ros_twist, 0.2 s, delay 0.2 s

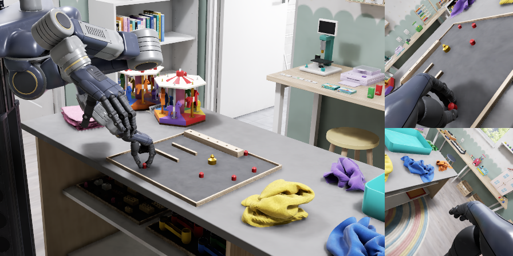R 297 -470 386, 2 0 -100, 94 -34 2, 96, tips 15 -12 123, 21 106 124, 4 106 125, -13 107 122, -28 104 102. L 306 139 23, 8 4 -100, -90 -43 -9, 10, tips 15 -34 125, 24 -58 126, 7 -60 126, -9 -40 66, -21 -39 60. Base. Camera 502 -1612 816, -2 94 -35, 100 3 2

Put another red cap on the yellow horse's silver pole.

right_twist: {linear: {x: 0.000, y: 0.000, z: 0.000}, angular: {x: 0.00, y: 0.00, z: 0.00}}
right_gripper: {position: 0.096}
right_thumb: {thumb_x: 0.000, thumb_y: 0.000, thumb_z: 0.000}
right_index: {index_x: 0.000, index_y: 0.000, index_z: 0.000}
right_middle: {middle_x: 0.000, middle_y: 0.000, middle_z: 0.000}
right_ring: {ring_x: 0.000, ring_y: 0.000, ring_z: 0.000}
right_little: {little_x: 0.000, little_y: 0.000, little_z: 0.000}
left_twist: {linear: {x: 0.003, y: 0.012, z: 0.140}, angular: {x: 0.00, y: 0.00, z: 0.00}}
left_gripper: {position: 0.000}
left_thumb: {thumb_x: 0.004, thumb_y: -0.006, thumb_z: -0.004}
left_index: {index_x: -0.001, index_y: 0.005, index_z: -0.003}
left_middle: {middle_x: 0.000, middle_y: 0.005, middle_z: -0.004}
left_ring: {ring_x: 0.000, ring_y: 0.000, ring_z: -0.009}
left_little: {little_x: -0.001, little_y: 0.000, little_z: -0.006}
cmd_vel: {linear: {x: 0.000, y: 0.000}, angular: {z: 0.00}}
